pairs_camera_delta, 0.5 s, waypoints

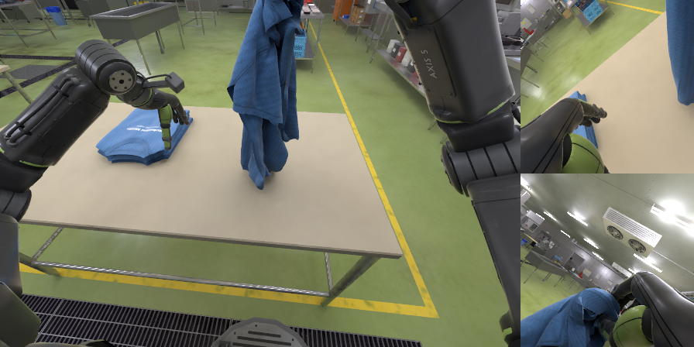R 58 -320 346, -24 -8 97, -21 -97 -13, 4, tips 16 45 120, 20 64 126, 4 63 126, -12 56 122, -28 58 109. L -229 -113 541, 0 70 72, -10 71 -69, 96, tips 15 12 123, 21 -106 124, 4 -106 125, -13 -107 122, -28 -104 102. Base. Head 6 46. Camera 1335, 0 -70 -72

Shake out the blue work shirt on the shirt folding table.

R: position x=+0 y=-84 z=-88 rotation rx=+12.0 ry=-1.1 rz=+4.2 grip=-4 thumb thumb_x=+2 thumb_y=+20 thumb_z=-10 index index_x=-1 index_y=-20 index_z=-7 middle middle_x=+1 middle_y=-9 middle_z=-4 ring ring_x=+0 ring_y=+0 ring_z=+0 little little_x=+0 little_y=+0 little_z=+0 | L: position x=+0 y=+0 z=+0 rotation rx=+0.0 ry=+0.0 rz=+0.0 | base forward=+0 left=+0 turn_left=+0.0 | head pan=+0.1 tilt=+0.1
